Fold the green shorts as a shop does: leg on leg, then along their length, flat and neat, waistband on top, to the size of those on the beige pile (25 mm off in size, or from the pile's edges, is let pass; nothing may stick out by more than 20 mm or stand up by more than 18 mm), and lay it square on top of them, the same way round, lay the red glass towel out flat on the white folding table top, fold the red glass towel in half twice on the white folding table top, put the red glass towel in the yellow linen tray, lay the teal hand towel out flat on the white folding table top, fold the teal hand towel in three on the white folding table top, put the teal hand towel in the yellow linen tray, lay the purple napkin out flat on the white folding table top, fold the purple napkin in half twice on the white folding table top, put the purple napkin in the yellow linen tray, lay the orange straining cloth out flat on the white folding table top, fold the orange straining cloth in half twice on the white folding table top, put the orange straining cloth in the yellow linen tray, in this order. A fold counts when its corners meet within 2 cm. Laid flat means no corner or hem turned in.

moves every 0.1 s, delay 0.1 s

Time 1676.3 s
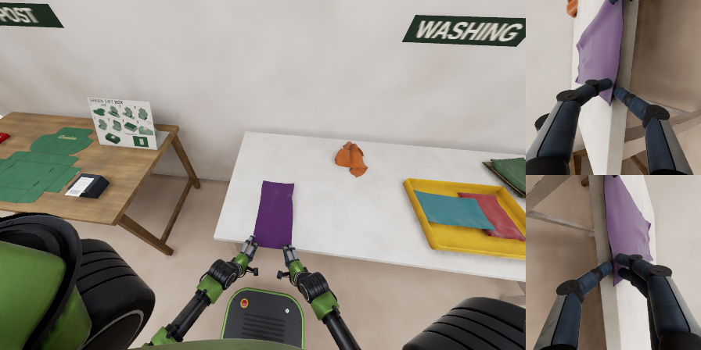C552 R527713310473543586507412547004t500491646i512510647m488513647e576647196 L492713314547543577494588454018t500509646i512491647m488455647e421645212 E508552

R500500500t500506500i500494500m500494500 Lt500494500i500506500
Rt500507499i500493499m500493499 Lt500496499i500505499
Rt500503498i500491498m500491498 Lt500492496i500508497m500506500
Rt500509496i500493497m500493497 Lt500487493i500512494m500510499
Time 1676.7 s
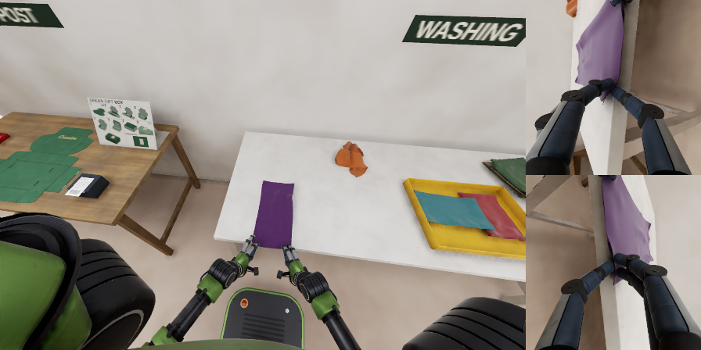C552 R526713310473543586507412547000t500492648i512509649m488511648e576647196 L492713315547544577494588453014t500506647i512493649m488455647e422645212 E508552

Rt500514493i500489495m500489495 Lt500484491i500515493m500513499
Rt500519491i500486493m500486494
Rt500519491 Lt500485492i500516493
Lm500503500
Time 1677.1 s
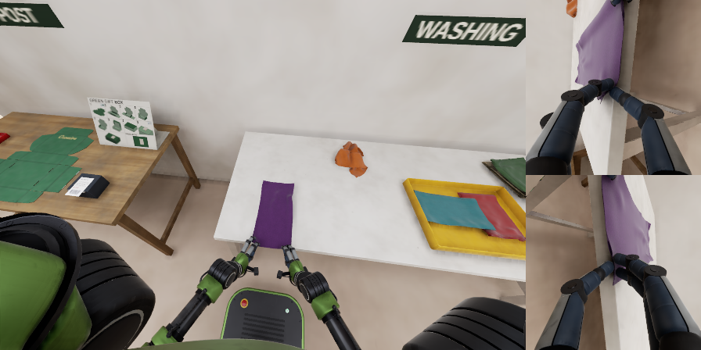C552 R527713310473543586507412546000t500493647i512508648m488510648e576647196 L492713315547544577494588454006t500503645i512493648m488467646e422645212 E508552

Lt500486493i500517493
Lm500502500
hold
hold
Li500518493
hold
hold
hold
Lm500501499
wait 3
R500501499 L500500499
R500501497 L499500498
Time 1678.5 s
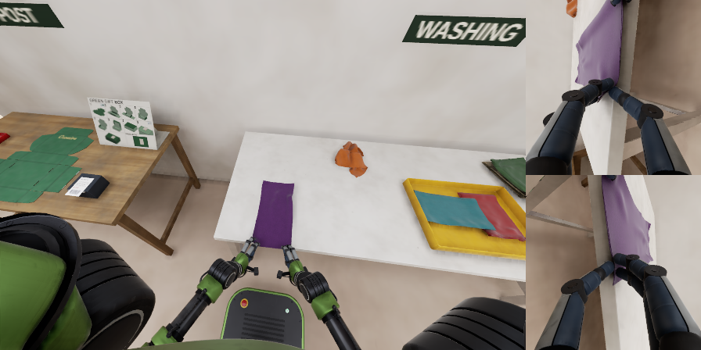C552 R527713310473543586507412546000t500493647i512508648m488510648e576647196 L492713315547544577494588454003t500502645i512492649m488471645e422645212 E508552

R499501495 L499500496
R499500494 L499500494
R499500494 L500500494
R500500495 L500500495
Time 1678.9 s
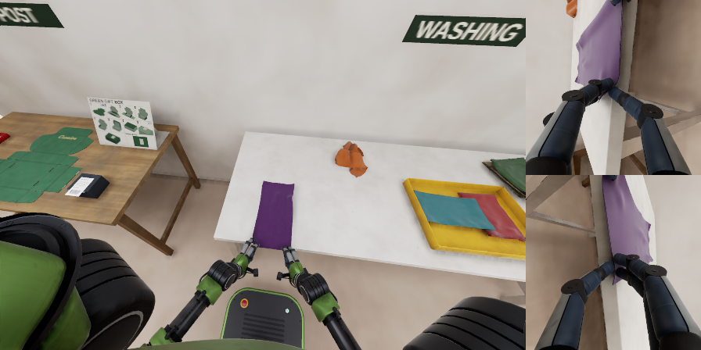C552 R526713309473543586506412547000t500493647i512509648m488510648e577646195 L492713313547543577494588454003t500502645i512492649m488471645e420644212 E508552

Rm500486494
hold
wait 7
R500501499t500518491 L500501500
R499501499501500499500t500513494i500489495m500490496 L500502500501500500500t500494496i500511494m500504501
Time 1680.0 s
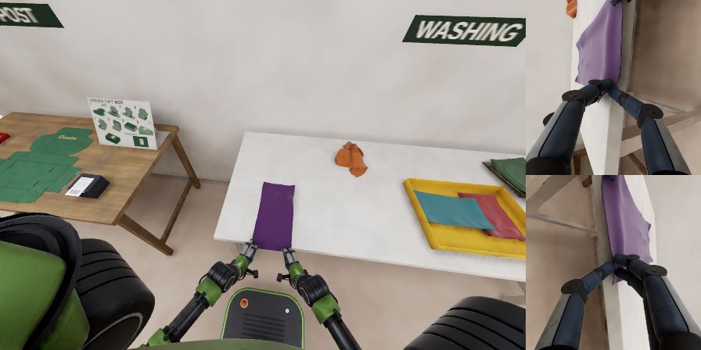C552 R526713308473543586507412547000t500493647i512509648m488509648e578646195 L492713312547544577494588454003t500502645i512492649m488471645e419644212 E508552

R499502498502500499500t500498497i500500497m500501498 L500504499502500500500t500507499i500499497m500509502
R499503499503500499500t500499498i500499498m500498498 L500504499502500500500t500512500i500495497m500515501
R500503500503500499500t500489499i500507499m500507499 L500504501503500500500t500518501i500489498m500508501
R501502502504500499500t500487499i500511499m500510499 L500503503504500500500t500515501i500489499
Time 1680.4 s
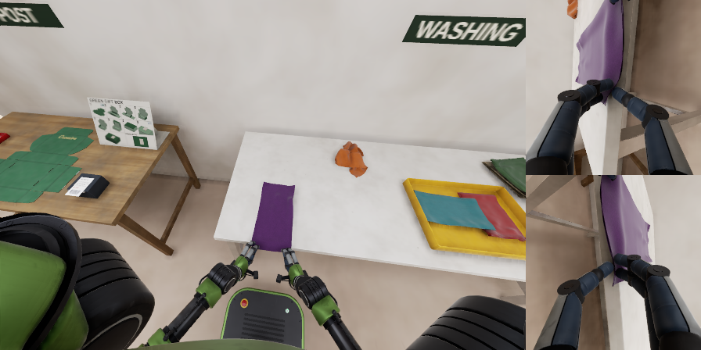C552 R526714307473542587506411544001t500491645i512509647m488509647e580645195 L492714312547542577494589455006t500509645i512491646m488481647e418644212 E508552

R501501504t500488500i500510500m500510500 L501502505t500508500i500493500
R501501505503500500500t500497500i500503500m500503500 L501501505503500500500t500501500i500498501m500501500
R501501505i500500501m500500501 L501500505
R500500504i500499500 L500500503
